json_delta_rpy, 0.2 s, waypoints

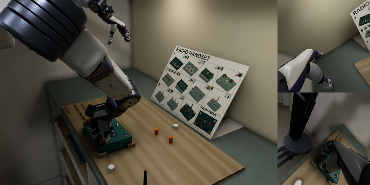R 291 -337 66, 0 0 -100, -18 98 0, 13, tips 14 32 124, 24 60 125, 6 61 125, -10 41 57, -21 41 52. L 664 167 268, 0 0 -100, -100 1 0, 96, tips 15 12 123, 21 -106 124, 4 -106 125, -13 -106 122, -28 -104 102. Base. Camera 21 -934 509, 53 75 -39, 82 -58 0

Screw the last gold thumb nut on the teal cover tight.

{"right": {"position": {"x": 1.7, "y": -0.2, "z": -0.1}, "rotation": {"roll": 0.1, "pitch": -0.2, "yaw": 0.3}, "grip": 0.01, "thumb": {"thumb_x": 1.0, "thumb_y": 8.3, "thumb_z": -2.4}, "index": {"index_x": -1.2, "index_y": -5.7, "index_z": -1.8}, "middle": {"middle_x": -0.1, "middle_y": -4.3, "middle_z": -1.8}, "ring": {"ring_x": 0.1, "ring_y": 0.0, "ring_z": 0.0}, "little": {"little_x": -0.1, "little_y": 1.3, "little_z": -1.2}}, "left": {"position": {"x": 0.8, "y": -0.4, "z": -0.1}, "rotation": {"roll": -0.1, "pitch": 0.2, "yaw": 0.5}, "thumb": {"thumb_x": 0.0, "thumb_y": -0.1, "thumb_z": 0.0}, "index": {"index_x": 0.1, "index_y": 0.0, "index_z": 0.0}, "ring": {"ring_x": 0.0, "ring_y": -1.0, "ring_z": 0.0}}, "base": {"forward": 0.0, "left": 0.1, "turn_left": 0.0}}
